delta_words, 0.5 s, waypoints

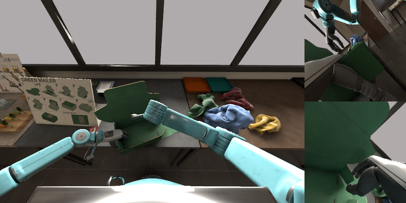R 15 480 310, 1 100 0, 17 -1 99, 31, tips 15 24 125, 21 70 125, 4 70 125. L -157 593 227, 37 92 14, -86 40 -33, 51, tips 61 32 105, 20 -34 107, 6 -34 101. Base. Head 0 49. Camera 1453, 0 75 66, 100 0 0

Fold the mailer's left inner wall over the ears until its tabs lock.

R right 7 down 2 away 21 tipnear 2 cw 19 close 1t500500500i500500500m500500500 L down 10 near 2 tipaway 0 close 1t499501500i500500500m501503496 B500500500 E501500
